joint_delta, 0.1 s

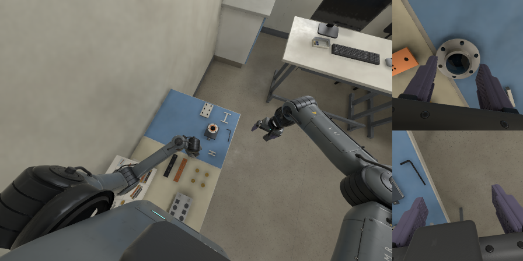R joints 84 21 -111 62 -67 6 134, 587 -195 232, 0 0 -100, 0 -100 0, 94. L joints -4 9 -23 90 -44 -81 -53, 334 112 47, 0 1 -100, 86 -50 0, 56. Torso joints 648. Base. Camera 207 25 933, 29 16 -94, 47 -88 0

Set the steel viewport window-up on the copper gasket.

L510515476479518526504500 B500500500
